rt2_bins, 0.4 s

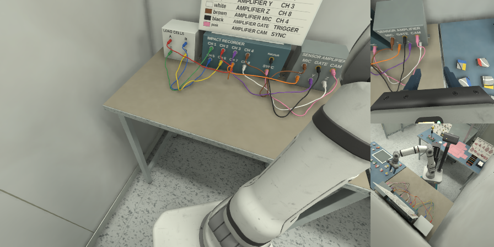R 329 -490 173, 44 -28 -85, -53 -85 0, 56. Base. Head -10 49. Camera 0 137 475, 64 -11 -76, -17 -98 0

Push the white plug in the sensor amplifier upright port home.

0 127 119 139 129 130 126 1 128 128 128 128 128
